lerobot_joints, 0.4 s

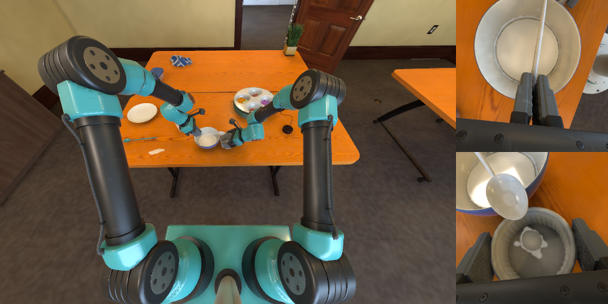R joints -4 59 95 79 31 37, 624 5 40, 25 78 -58, 95 -31 0, 89. L joints -3 42 103 14 32 89, 608 168 112, 5 -46 -89, -99 -14 1, 6. Camera 42 0 750, 57 0 -82, 0 -100 0
{"right_j1.pos": -3.8, "right_j2.pos": 58.6, "right_j3.pos": 95.5, "right_j4.pos": 79.4, "right_j5.pos": 31.5, "right_j6.pos": 36.6, "right_grip.pos": 95, "left_j1.pos": -3.0, "left_j2.pos": 42.5, "left_j3.pos": 103.2, "left_j4.pos": 14.0, "left_j5.pos": 31.5, "left_j6.pos": 89.0, "left_grip.pos": 6}

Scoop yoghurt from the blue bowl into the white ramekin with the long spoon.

{"right_j1.pos": -3.7, "right_j2.pos": 58.5, "right_j3.pos": 95.5, "right_j4.pos": 79.4, "right_j5.pos": 31.5, "right_j6.pos": 36.6, "right_grip.pos": 85, "left_j1.pos": -5.8, "left_j2.pos": 42.8, "left_j3.pos": 104.4, "left_j4.pos": 9.7, "left_j5.pos": 29.5, "left_j6.pos": 95.2, "left_grip.pos": 0}
